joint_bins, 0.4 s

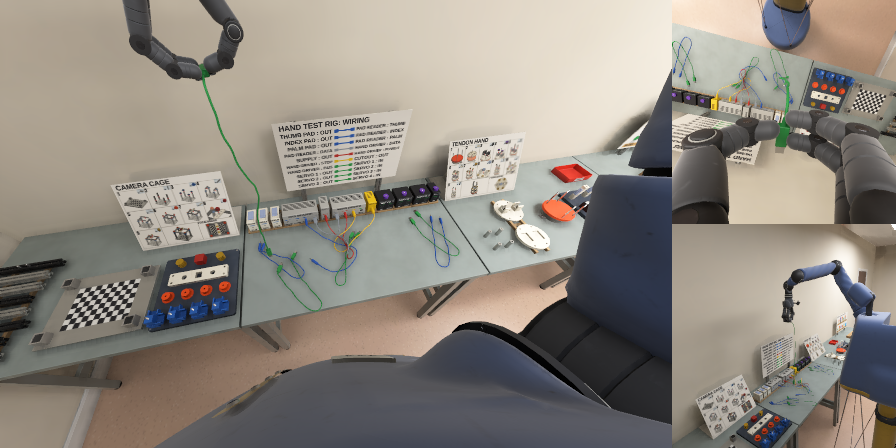R joints 145 11 -108 104 -69 51 85, 587 107 735, 0 0 -100, -17 99 0, 7, tips 0 -17 158, 15 11 160, -15 14 160. Torso joints 866. Base. Head -12 52. Camera 130 -19 875, 60 -13 -79, -21 -98 0

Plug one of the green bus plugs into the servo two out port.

128 128 128 128 128 128 128 0 128 128 128 128 128 128 128 128 128 128 128 128 128 128 128
